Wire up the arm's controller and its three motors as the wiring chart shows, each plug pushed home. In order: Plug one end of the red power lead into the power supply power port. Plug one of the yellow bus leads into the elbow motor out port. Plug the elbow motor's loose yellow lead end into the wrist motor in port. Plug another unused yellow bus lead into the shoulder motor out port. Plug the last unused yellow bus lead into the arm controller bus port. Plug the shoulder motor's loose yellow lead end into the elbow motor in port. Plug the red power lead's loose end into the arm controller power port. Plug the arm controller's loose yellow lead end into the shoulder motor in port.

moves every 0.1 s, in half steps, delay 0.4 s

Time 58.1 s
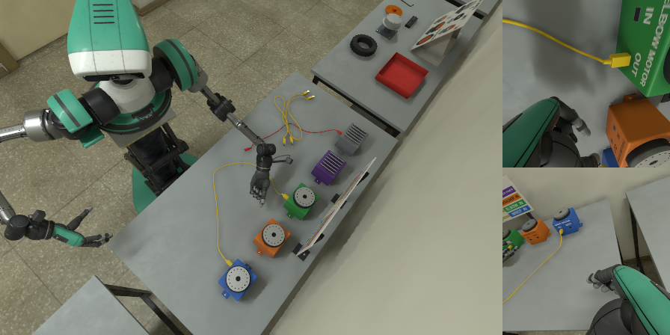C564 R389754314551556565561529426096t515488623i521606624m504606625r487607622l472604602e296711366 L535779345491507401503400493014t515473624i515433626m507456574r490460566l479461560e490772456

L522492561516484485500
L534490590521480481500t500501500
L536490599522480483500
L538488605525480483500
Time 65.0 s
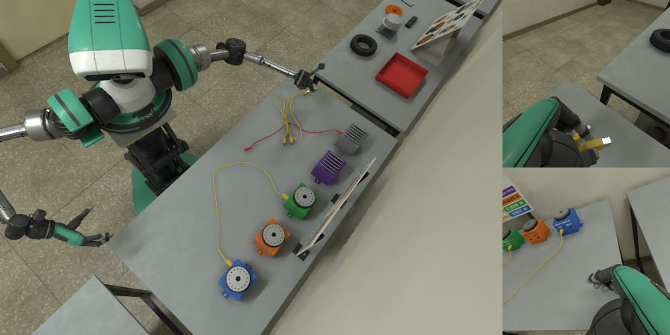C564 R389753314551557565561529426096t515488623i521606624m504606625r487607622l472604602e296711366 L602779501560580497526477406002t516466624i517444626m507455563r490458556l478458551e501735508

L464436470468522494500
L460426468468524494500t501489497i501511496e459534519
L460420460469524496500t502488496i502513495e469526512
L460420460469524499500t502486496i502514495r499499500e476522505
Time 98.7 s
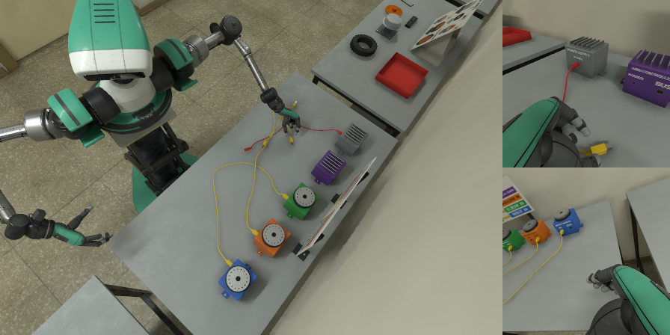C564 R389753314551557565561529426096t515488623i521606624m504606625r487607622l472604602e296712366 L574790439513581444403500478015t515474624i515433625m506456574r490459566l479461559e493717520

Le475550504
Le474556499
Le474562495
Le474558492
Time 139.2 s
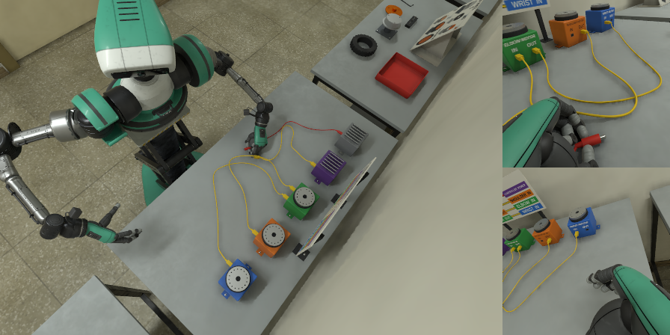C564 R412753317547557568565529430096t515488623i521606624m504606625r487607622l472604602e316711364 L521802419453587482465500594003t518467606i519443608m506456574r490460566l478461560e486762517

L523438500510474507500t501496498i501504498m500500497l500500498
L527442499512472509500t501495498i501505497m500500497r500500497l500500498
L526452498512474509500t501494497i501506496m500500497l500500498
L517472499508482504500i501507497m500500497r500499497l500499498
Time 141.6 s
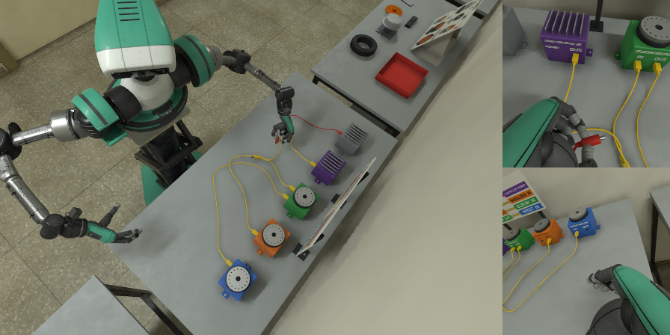C564 R412753317547557568565529430096t515488623i521606624m504606625r487607622l472604602e316711364 L554778419450577460413456523002t517466606i519443608m507455564r490458557l478459552e507752512

L557512502501462517500
L555514503498462517500
L552518503498462517500
L554518501497462515500
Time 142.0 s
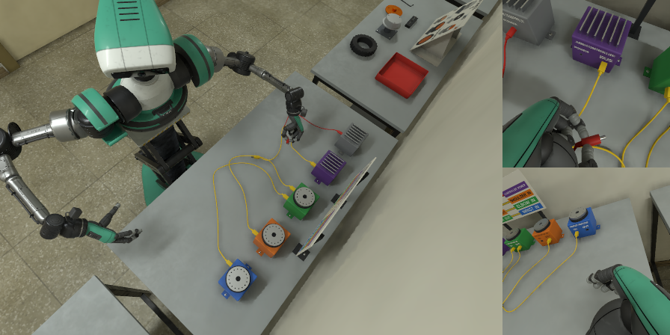C564 R412753317547557568565529430096t515488623i521606624m504606625r487607622l472604602e316711364 L566778419452572449417445500002t518466606i519443608m507455564r490458557l478459552e512750507

L554518501495462516500
L553518500494464515500
L550520497494464515500t501496498r500499499
L548522493493462513500t501495498i501505498m500500499
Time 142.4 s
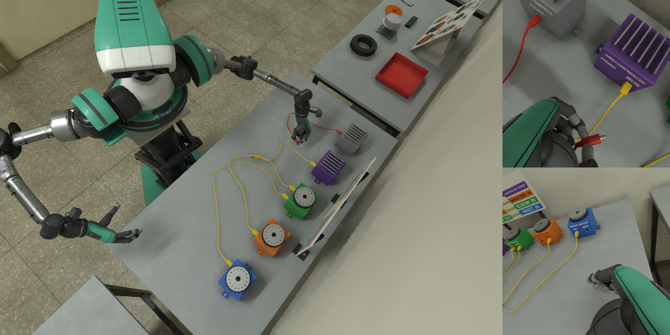C564 R412753317547557568565529430096t515488623i521606624m504606625r487607622l472604602e316711364 L576780419458566438425436482002t518466606i519443608m507455564r490458557l478459552e515751501

L543522490491462515500t501494497i501506497l500499499
L536522488490462513500i501507497
L530520487490462513500t501493496i501507496
L525520486487462513500t501492496i501508496
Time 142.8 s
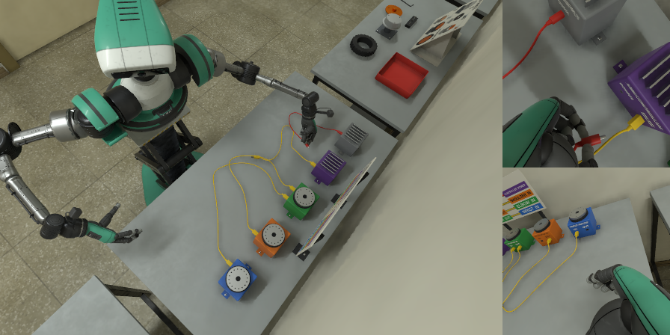C564 R412753317547557568565529430096t515488623i521606624m504606625r487607622l472604602e316711364 L588785419470558424442426466002t518466606i519443608m507455564r490457557l478459552e517753495

L522520483490468510500t501495497i501505497r500500499
L523522480494480505500t501497499i501503499
L521516481497492502500r500500501l501500501
L510510490m500500501r500500501
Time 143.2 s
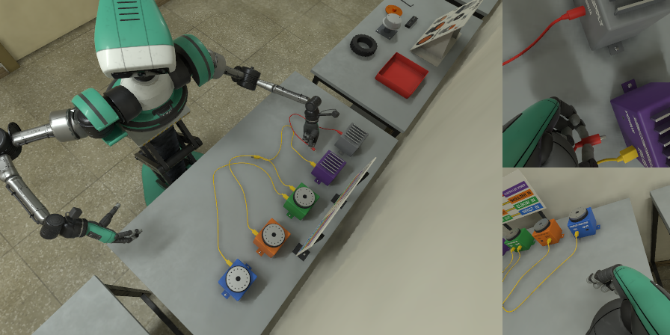C564 R412753317547557568565529430096t515488623i521606624m504606625r487607622l472604602e316711364 L596789416486550415459418459002t518466606i519443608m507455563r490457556l478458551e518755489

Li500504498
hold
Ll500501500
Lt500497498
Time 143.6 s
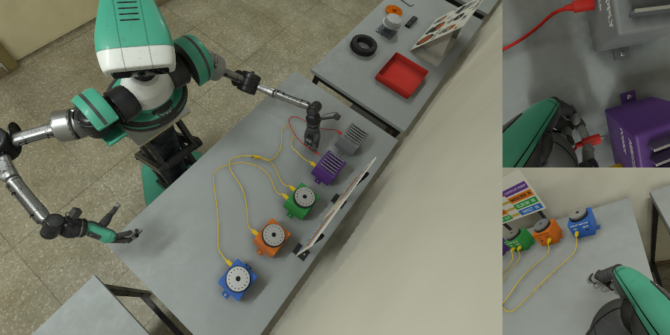C564 R412753317547557568565529430096t515488623i521606624m504606625r487607622l472604602e316711364 L601792412495546411468415458002t519466606i519443608m507455563r490457556l478458551e519756483

hold
L501500502
hold
L501498502
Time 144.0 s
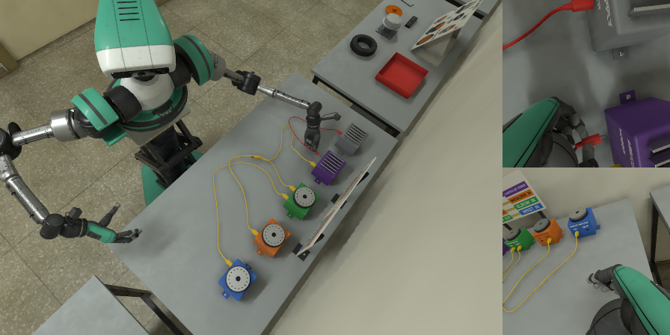C564 R412753317547557568565529430096t515488623i521606624m504606625r487607622l472604602e316711364 L601793412495546411468415458002t519466606i518443608m507455564r490457557l478458552e519756483

hold
hold
hold
L503498498504504505500t500496498i501505497
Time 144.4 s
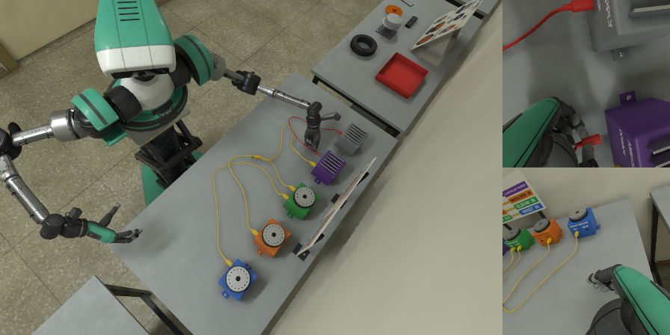C564 R412753317547557568565529430096t515488623i521606624m504606625r487607622l472604602e316711364 L601793412495546411468415458002t518466606i518443608m507455564r490457557l478459552e519756483

L507496492506508508500
L510496490505508506500m500500499r500500499l500499500
L510500490
L511500491503500500500l500499499
L511500491
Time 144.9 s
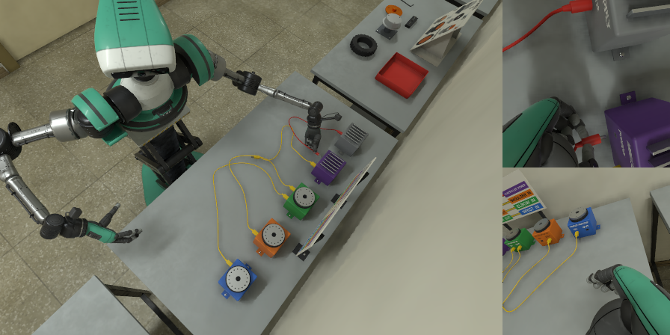C564 R412753318547557568565529430096t515488623i521606624m504606625r487607622l472604602e316711364 L601792412492547412469415458002t518466606i518443608m507455564r490457557l478459552e519756482

L510498490
L508500491
L508498494t501495498i501505497
Lt501494497i501506496
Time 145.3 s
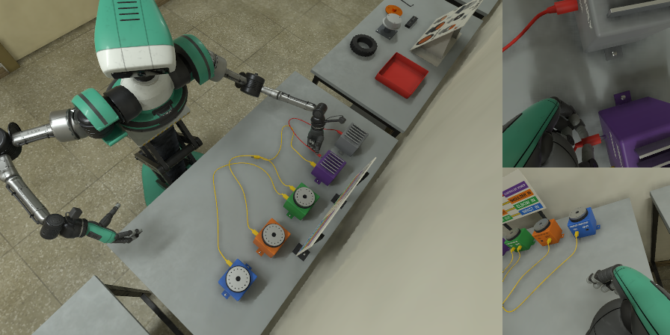C564 R412753317547557568565529430096t515488623i521606624m504606625r487607622l472604602e316711364 L603792410489549413469415456002t518466606i518443608m507455563r490457556l478458551e522753477

Lt502493497i501508496
Lt503492496i502509496
Lt503491495i502510495
L502498496t503488494i502511494
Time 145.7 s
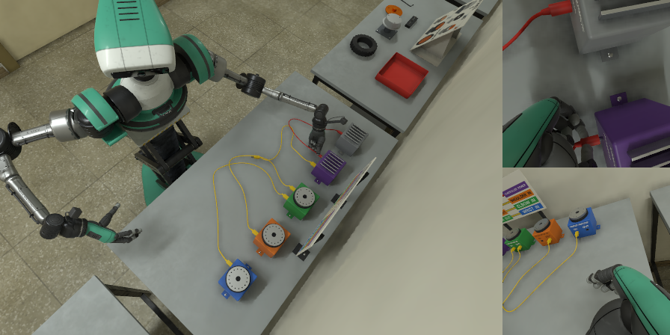C564 R412753318547557568565529430096t515488623i521606624m504606625r487607622l472604602e316711364 L605792409489549413470415456002t517466606i519443607m507455563r490457556l478458551e524751475

L502498493501500502500t502487494i502513493
L504498492502500503500t503487494
L505498491
L509498488501500502500
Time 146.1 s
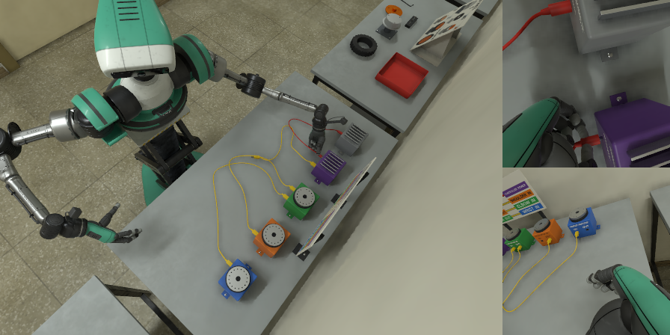C564 R412753318547557568565529430096t515488623i521606624m504606625r487607622l472604602e316711364 L605792409489549413469415456001t517466606i519443607m507455563r490457556l478458551e524751475

L510498487
L512496486
L510498487
L510498490
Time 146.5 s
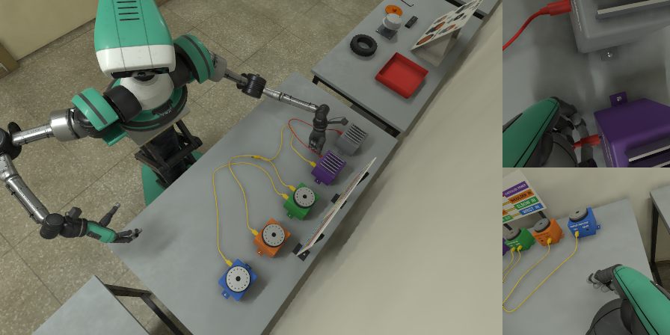C564 R412753318547557568565529430096t515488623i521606624m504606625r487607622l472604602e316711364 L605792409489550414471416455001t517465606i520443608m507455563r490457556l478458551e524750473

hold
hold
hold
L500498497t503494497i501507496
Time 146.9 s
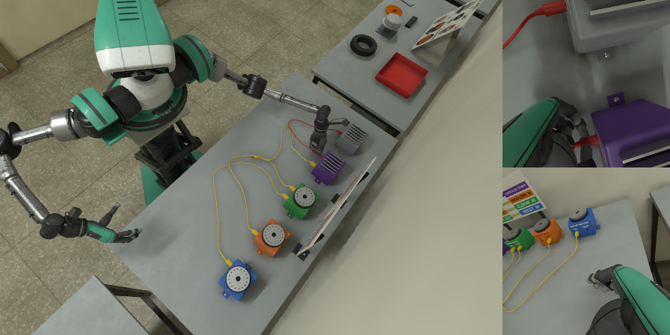C564 R412753318547557568565529430096t515488623i521606624m504606625r487607622l472604602e316711364 L606792408488550414472416455001t516465606i520443608m507455563r490457556l478458551e525749471

L496498501t501500500i500501500
L494498502t500501500i500499500
L498496504t499502500i499498500
L505490519t499503501i500498500
L512478541t500503501i500498500
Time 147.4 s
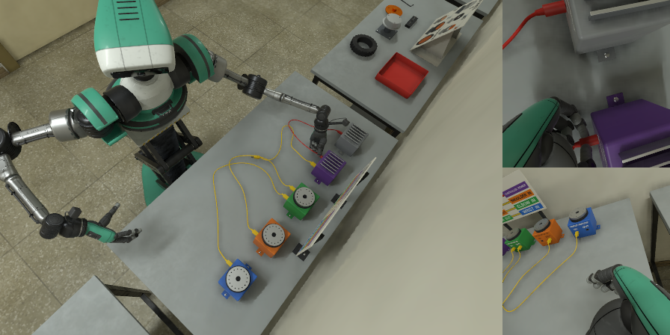C564 R412753318547557568565529430096t515488623i521606624m504606625r487607622l472604602e316711364 L606792408489550414471416455001t516465606i520443608m507455563r490457556l478458551e525749471

L510464563t500506501i499492500m500501504r500501502l501502503
L504452570t501504500i498493500m500500506r500502506l500501503
L494448565m500500506l500501503
L487452553m500500506r500501503l501502504
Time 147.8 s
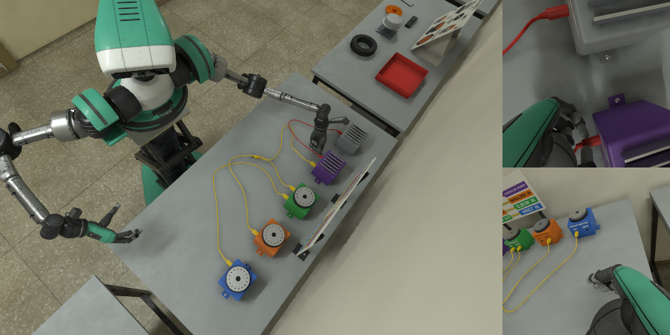C564 R412753317547557568565529430096t515488623i521606624m504606625r487607622l472604602e316711364 L606791410489550414471416455005t516468606i519441608m507455563r490457556l478458551e525750473

L489470531t501500500m500501505r500500502l501502505
L494488512m500501504r500500502l501501504
hold
Lr500500502l500500502
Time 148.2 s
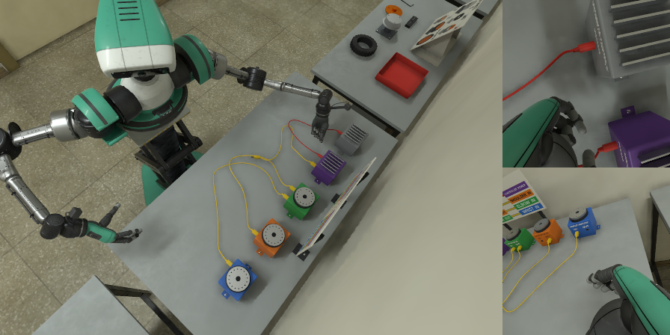C564 R412753318547557568565529430096t515488623i521606624m504606625r487607622l472604602e316711364 L606782423489550414471416455013t516472607i518434608m507455569r490459561l478459554e525748482

Lr500500502
Lt500501501i499499502
Lt501506508i498491510
Lt501520516i497477516
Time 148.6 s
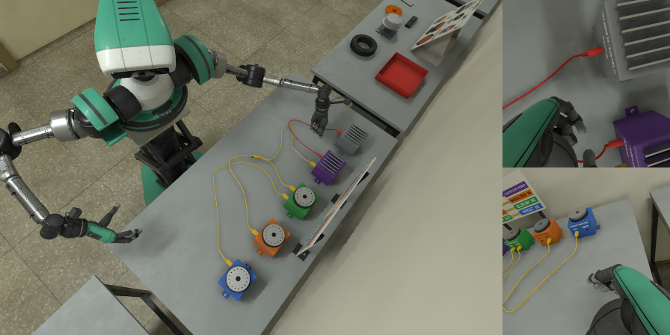C564 R412753317547557568565529430096t515488623i521606624m504606625r487607622l472604602e316711364 L605779426489550414471416455013t517472607i518433608m507457574r490459564l479461558e524748486

Lt501532516i499469513r500500501
Lt498531508i500475505
Lt498520501i501487500
Lt497510498i500493499
hold
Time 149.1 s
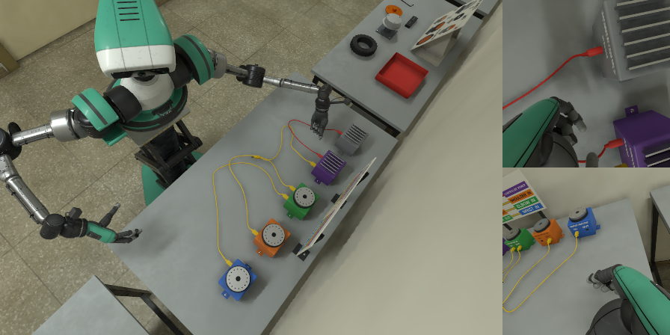C564 R412753317547557568565529430096t515488623i521606624m504606625r487607622l472604602e316711364 L605779426488550414471416455025t518479615i515423619m507457574r490459565l478461560e524748486

hold
L490498497504514495500t500498501i500507502
L478496494507528492500t500493502i500511502
L471492492509538488500t500489501i500511501e503492513
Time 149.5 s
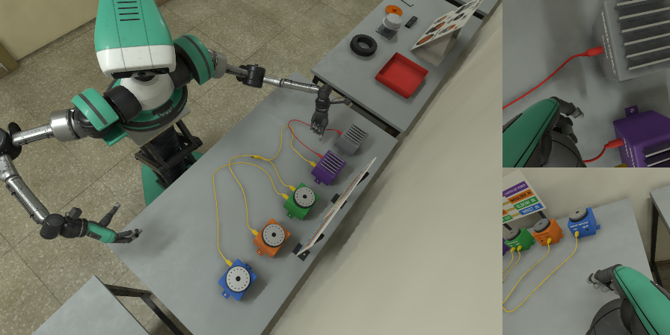C564 R412753317547557568565529430096t515488623i521606624m504606625r487607622l472604602e316711364 L605779426488550414471416455071t516511623i515396624m507457574r490459566l478461560e524748486

L468490492509538488500t500487501i500511500
L463490491507538487500t500490500i500510500
L457490490507536487500i500511500
L454490490506536488500t500496499i500511500
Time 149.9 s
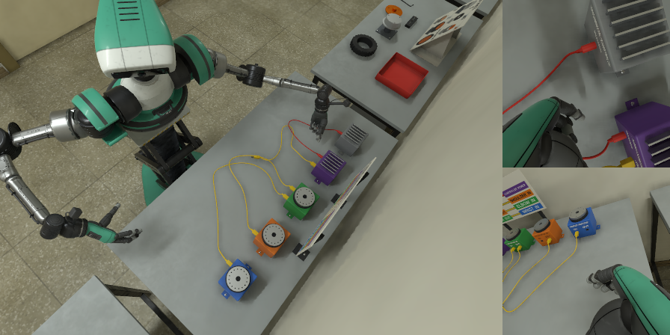C564 R412753317547557568565529430096t515488623i521606624m504606625r487607622l472604602e316711364 L602779425480553418463418456063t515508624i515404626m507457574r490459566l478461560e524748486

L454490490505538486500t500492499i500510499
L453492488505538486500t500490500i500512500
L453490488503538485500t500490500i500511500
L453490488502536486500t500490500i500504500
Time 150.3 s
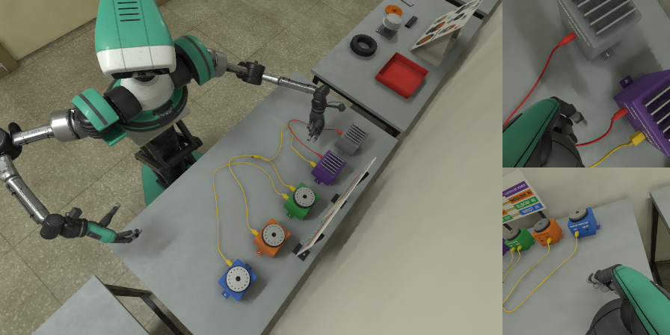C564 R412753317547557568565529430096t515488623i521606624m504606625r487607622l472604602e316711364 L595778424467559427447424463046t515496625i515415626m507457574r490459566l478461560e523747490

L456490488500536487500t500490500i500504500
L453490488500536487500t500490500
L453488488499538486500t500497499i500508499r500500499l501500499
L451490489499538486500t500499500i500501500r500501500l501500500
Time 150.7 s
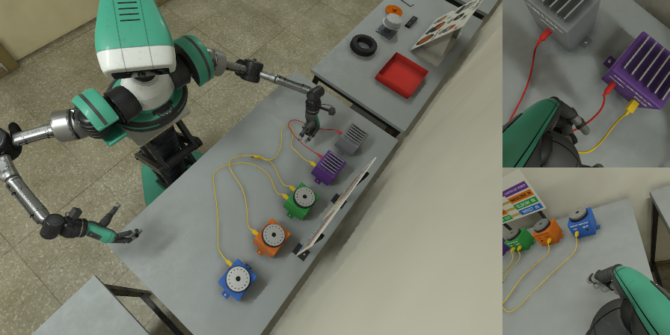C564 R412753317547557568565529430096t515488623i521606624m504606625r487607622l472604602e316711364 L585776422455566439431431476029t515487625i515429626m507457574r490459566l478461560e521748494

L451492489499538486500t500497499i500502499
L451494489497536487500t500497500i500497500r500500501
L451496489495536486500
L453498491495536486500
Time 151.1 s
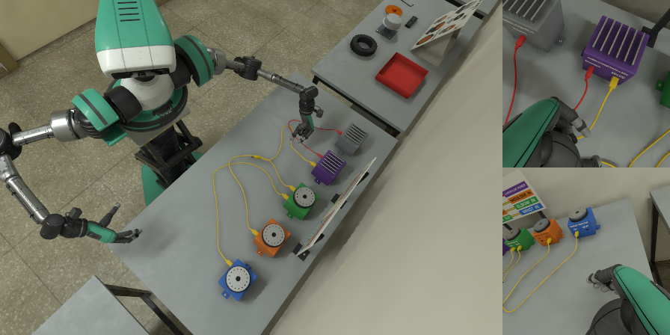C564 R412753317547557568565529430096t515488623i521606624m504606625r487607622l472604602e316711364 L575774420448571452421439495016t515476625i515433625m507457574r490459566l479461560e519748498

L453498491495538486500
L451500489493538488500
L451504489493536488500
L450508491491536489500
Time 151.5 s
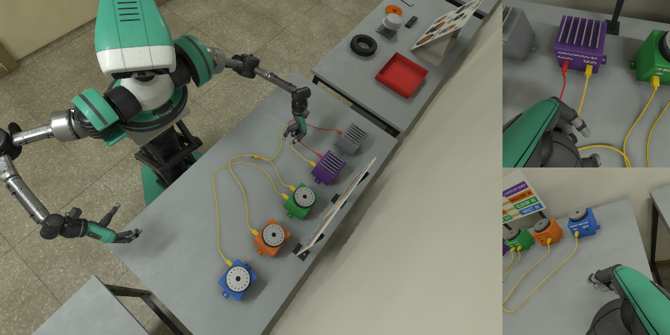C564 R412753317547557568565529430096t515488623i521606624m504606625r487607622l472604602e316711364 L564773418445576466417449520014t515474624i515433625m507456574r490460566l479461560e517748502

L450510491490536487500
L451510489489536489500
L451512489490536490500
L453512491490538490500
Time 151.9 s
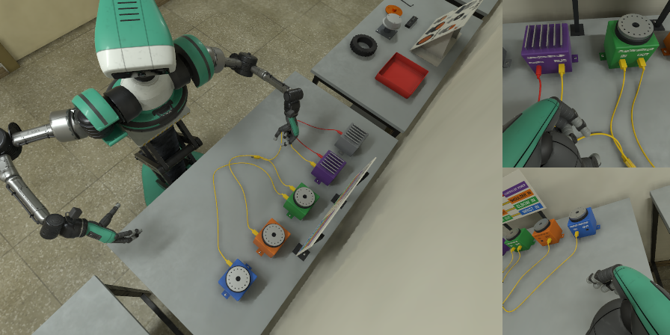C564 R412753317547557568565529430096t515488623i521606624m504606625r487607622l472604602e316711364 L556774417445580476420457541014t515474624i515433625m507456574r490460567l479461560e514749505

L453512491488538491500
L451510489487536493500
L451510489487536493500
L453510491487536493500
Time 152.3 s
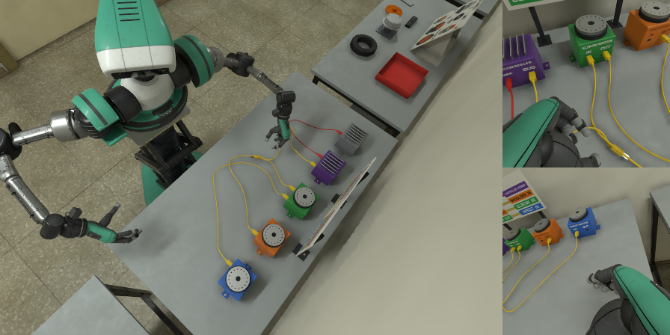C564 R412753317547557568565529430096t515488623i521606624m504606625r487607622l472604602e316711364 L546776415447583484430467563014t515474624i515433625m507456574r490460567l479461560e511752507

L453512491488536494500
L451514492486536495500
L451518492486538495500
L457522493485538497500
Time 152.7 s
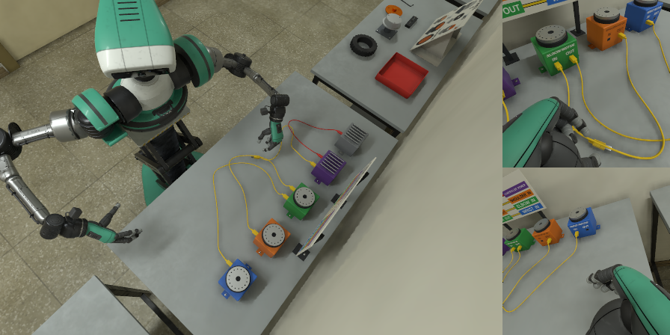C564 R412753317547557568565529430096t515488623i521606624m504606625r487607622l472604602e316711364 L535779413449586491449478583014t515474624i515433625m507456574r490460567l479461560e508754508

L464524492485536497500
L471530495484536499500
L478534497484534499500
L486544498490526500500
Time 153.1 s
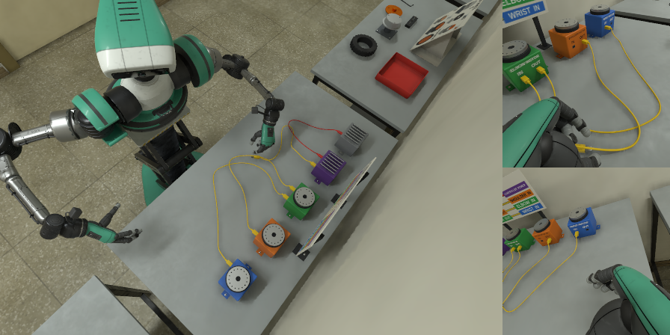C564 R412753317547557568565529430096t515488623i521606624m504606625r487607622l472604602e316711364 L525782411451587497472488595014t515474624i515433625m507456574r490460567l479461560e505757508

L492550499494514499500
L496548498
L498538501500502500500
L504522515
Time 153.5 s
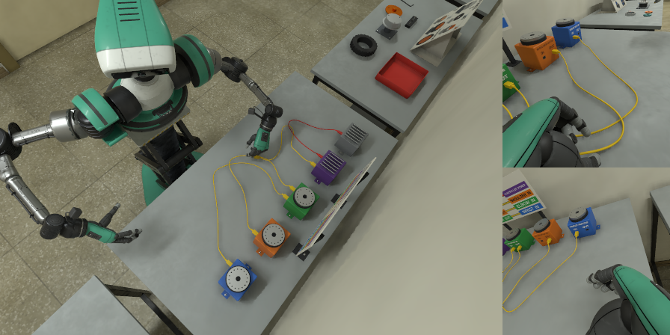C564 R412753317547557568565529430096t515488623i521606624m504606625r487607622l472604602e316711364 L520788410452587499496499600014t515474624i515433625m507456574r490460567l479461560e503760506

L509508531
L508502544
L509500548
L511500550t499502501
